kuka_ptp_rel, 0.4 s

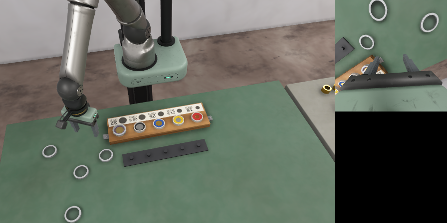R joints 37 25 4 116 -2 39 -5, 410 -253 75, 0 0 -100, -47 -88 0, 68. Torso joints 555. Base. Camera 1066 -98 919, -62 14 -77, 22 98 0

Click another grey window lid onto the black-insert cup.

PTP_REL {A1 6.39, A2 7.79, A3 -1.75, A4 -13.55, A5 0.74, A6 5.59, A7 -6.84}
